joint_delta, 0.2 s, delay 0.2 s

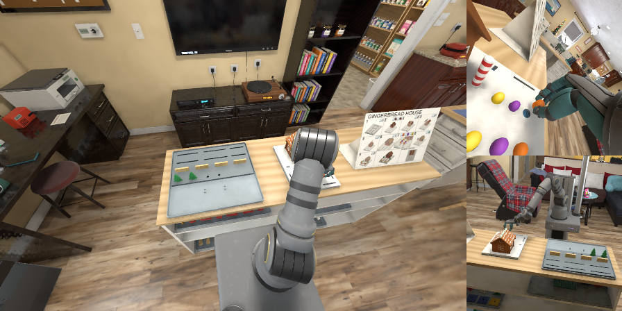R joints 23 38 -14 108 -72 40 134, 365 -368 904, -1 -23 -97, -25 -94 22, 10, tips 13 27 104, 21 49 106, 5 50 105. Torso joints 585. Base. Camera 16 145 1554, 64 -11 -76, -17 -98 0

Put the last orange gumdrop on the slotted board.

R491513495503485493531490t503514496i498491497m500495498 B500500500
